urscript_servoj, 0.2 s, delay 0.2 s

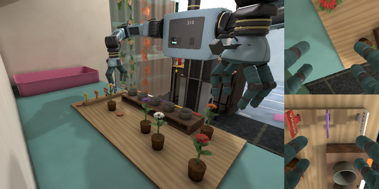R joints 95 86 -110 130 -95 73 44, 346 -291 127, 0 12 -99, -100 1 0, 64, tips 19 -40 132, 19 40 131, -19 42 131, -19 -42 131. L joints 120 74 -117 107 -82 89 -85, 441 358 239, 1 0 -100, -44 -90 0, 58, tips 19 37 131, 19 -37 131, -19 -37 131, -19 36 131. Torso joints 711. Base. Camera 823 445 368, -64 -68 -36, -73 68 0
servoj([1.6572, 1.5042, -1.9230, 2.2751, -1.6519, 1.2804, 0.7759]) # right
rq_move(110) # right
set_thumb([0.019, -0.040, 0.132]) # right
set_index([0.019, 0.040, 0.131]) # right
set_middle([-0.019, 0.042, 0.131]) # right
set_ring([-0.019, -0.042, 0.131]) # right
servoj([2.0914, 1.2901, -2.0385, 1.8696, -1.4326, 1.5555, -1.4760]) # left
rq_move(123) # left
set_thumb([0.019, 0.037, 0.131]) # left
set_index([0.019, -0.037, 0.131]) # left
set_middle([-0.019, -0.037, 0.131]) # left
set_ring([-0.019, 0.036, 0.131]) # left
set_torso([0.711])
set_base([0.000, 0.000, 0.0000])

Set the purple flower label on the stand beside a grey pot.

servoj([1.6467, 1.5606, -1.9122, 2.2134, -1.6214, 1.2627, 0.6518]) # right
rq_move(188) # right
set_thumb([0.019, -0.021, 0.132]) # right
set_index([0.019, 0.021, 0.131]) # right
set_middle([-0.019, 0.024, 0.131]) # right
set_ring([-0.019, -0.024, 0.131]) # right
servoj([2.0911, 1.2892, -2.0388, 1.8693, -1.4333, 1.5557, -1.4756]) # left
rq_move(122) # left
set_ring([-0.019, 0.037, 0.131]) # left
set_base([0.000, 0.000, -0.0001])
